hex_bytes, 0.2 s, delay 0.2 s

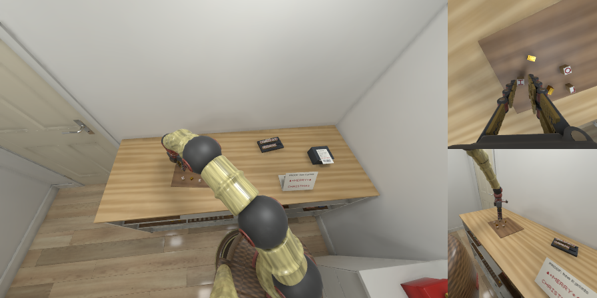R -271 913 460, 1 100 -1, 93 -1 -37, 28. Base. Camera 1832, 0 84 55, 100 -1 0

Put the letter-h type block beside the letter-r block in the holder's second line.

800800800800800800C91800800800
